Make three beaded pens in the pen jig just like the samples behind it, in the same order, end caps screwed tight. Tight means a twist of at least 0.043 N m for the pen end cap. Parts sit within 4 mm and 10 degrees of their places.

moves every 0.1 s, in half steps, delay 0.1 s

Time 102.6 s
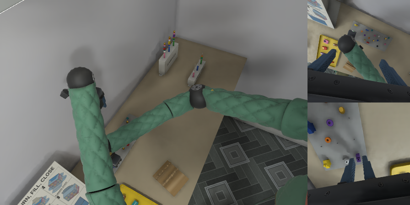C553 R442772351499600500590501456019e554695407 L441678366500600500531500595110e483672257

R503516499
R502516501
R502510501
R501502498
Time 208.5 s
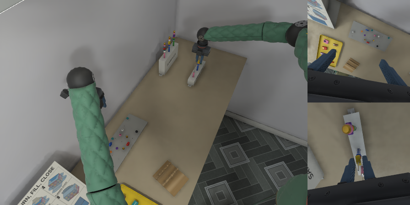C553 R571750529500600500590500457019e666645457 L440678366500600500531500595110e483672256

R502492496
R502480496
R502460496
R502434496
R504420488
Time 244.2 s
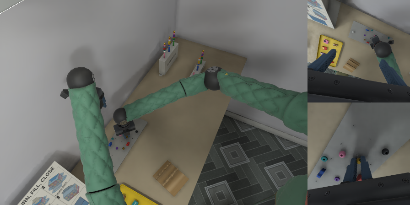C553 R455777396499600500592501540011e574687429 L440678365500600500531500595110e483672256

R501492498500500500497
R501474498
R504456497500500500497
R504450497500500500497
R504458497501500498497
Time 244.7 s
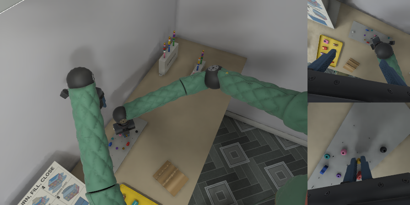C553 R455772396499600500592501540011e575685430 L440678366500600500531500595110e483672256

R501474498501500498497
R501488498500500500497
R501496498500500500497
R501498498500500500497
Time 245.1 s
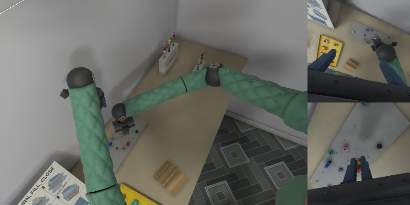C553 R456767396500600500592500540011e575683431 L440678365500600500531500595110e483672256

R504496500
R518490514
R534486529500502500500
R552482548
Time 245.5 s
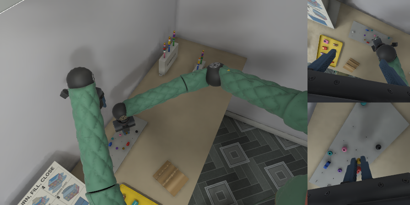C553 R457767398500600500592500540011e577683432 L440678366500600500531500595110e483672256

R565478564500502500500e552482534
R572474570500504500500
R572474570
R573476571500502500500
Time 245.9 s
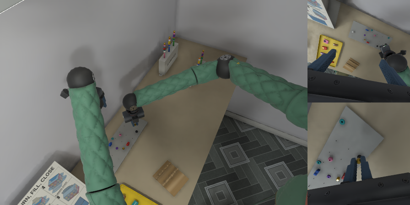C553 R470763411499600500592501538011e590678442 L441678366500600500531500595110e483672256

R572478570500502500497
R573478571501504498497
R570478569e554478522
R570478569500502500500e552474521
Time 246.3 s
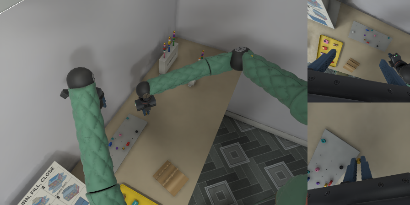C553 R486758427499600500593501536011e608673449 L441678365500600500531500595110e483672256

R572476570500504500497
R572474570500502500497
R574474573500502500500
R575476572
